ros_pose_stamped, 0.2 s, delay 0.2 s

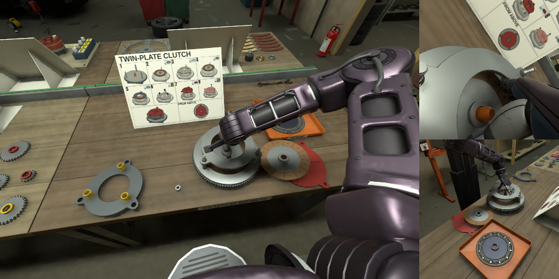R 442 -162 932, -19 -19 -96, 98 0 -19, 81, tips 22 -3 105, 15 115 88, -1 118 97, -15 109 95, -32 103 71. Base. Head -13 52. Camera 126 -20 1432, 60 -14 -79, -23 -97 0
pose: {position: {x: 0.4422, y: -0.1624, z: 0.9322}, orientation: {x: 0.693, y: 0.708, z: -0.136, w: 0.001}}
gripper: {position: 0.0806}
thumb: {thumb_x: 0.0224, thumb_y: -0.0025, thumb_z: 0.1054}
index: {index_x: 0.0154, index_y: 0.1147, index_z: 0.0878}
middle: {middle_x: -0.0008, middle_y: 0.1176, middle_z: 0.0972}
ring: {ring_x: -0.0145, ring_y: 0.1089, ring_z: 0.0947}
little: {little_x: -0.0321, little_y: 0.1033, little_z: 0.0713}
base: {forward: 0.0000, left: 0.0000, turn_left: 0.000}
head: {pan: -0.231, tilt: 0.907}

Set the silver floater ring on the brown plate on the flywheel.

pose: {position: {x: 0.4420, y: -0.1610, z: 0.9284}, orientation: {x: 0.694, y: 0.708, z: -0.133, w: 0.004}}
thumb: {thumb_x: 0.0238, thumb_y: -0.0313, thumb_z: 0.0911}
index: {index_x: 0.0174, index_y: 0.1212, index_z: 0.0806}
middle: {middle_x: -0.0036, middle_y: 0.1250, middle_z: 0.0898}
ring: {ring_x: -0.0188, ring_y: 0.1146, ring_z: 0.0894}
base: {forward: 0.0000, left: -0.0001, turn_left: 0.000}
